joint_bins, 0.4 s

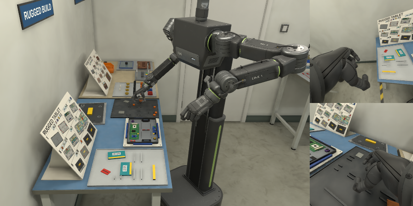R joints -51 26 14 94 118 -18 -57, 211 -371 55, 25 42 -87, 93 -37 9, 27, tips 13 12 90, 13 67 91, 6 37 62, -9 34 55, -18 33 50. L joints 76 104 -90 124 86 -36 27, 398 375 367, 0 -31 -95, -100 0 0, 30, tips 13 -10 91, 13 -69 92, 5 -37 62, -8 -33 56, -18 -32 49. Torso joints 931. Base. Camera 993 1017 875, -49 -74 -46, -84 54 3

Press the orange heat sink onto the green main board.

140 127 168 68 149 54 85 87 128 128 128 128 128 128 128 128 128 128 128 128 128 128 128 128 128 128 128 128 128 127 95 128 128 128 128 128 128 128 128 128 128 128 128 128 128 128 128 128 128 128
